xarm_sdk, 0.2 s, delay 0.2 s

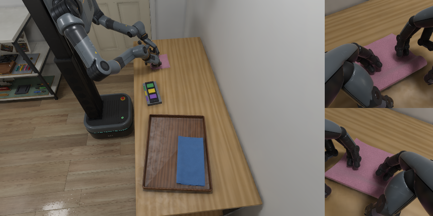R 466 -58 33, -18 37 -91, 98 5 -17, 64, tips 17 7 123, 27 87 124, 6 87 124, -13 40 67. L 462 26 32, -18 -37 -91, -98 5 17, 64, tips 17 -6 123, 27 -87 125, 6 -87 124, -13 -40 67. Base. Camera 437 -1127 953, 6 58 -81, 99 -11 -1
right.set_servo_cartesian([465.6, -57.5, 33.0, -169.2, -22.0, 88.8])
right.set_gripper_position(563)
right.move_thumb(16.8, 6.8, 123.4)
right.move_index(27.2, 86.8, 124.4)
right.move_middle(5.6, 86.9, 124.5)
right.move_ring(-13.1, 40.0, 66.9)
left.set_servo_cartesian([461.9, 26.2, 32.0, 169.4, -22.2, -89.0])
left.set_gripper_position(567)
left.move_thumb(16.9, -6.4, 123.5)
left.move_index(27.2, -86.6, 124.5)
left.move_middle(5.6, -87.2, 124.4)
left.move_ring(-13.1, -40.3, 66.6)
base.move(0.0, 0.0, 0.0)

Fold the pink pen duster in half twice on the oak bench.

right.set_servo_cartesian([464.9, -58.0, 28.6, -169.4, -22.0, 88.7])
right.set_gripper_position(567)
right.move_thumb(16.9, 6.5, 123.4)
right.move_index(27.2, 87.0, 124.4)
right.move_middle(5.6, 87.2, 124.5)
right.move_ring(-13.2, 40.3, 67.1)
left.set_servo_cartesian([461.9, 26.8, 27.5, 169.4, -22.2, -88.9])
left.set_gripper_position(572)
left.move_thumb(17.0, -6.1, 123.5)
left.move_index(27.2, -86.8, 124.5)
left.move_middle(5.6, -87.7, 124.3)
left.move_ring(-13.3, -40.2, 66.7)
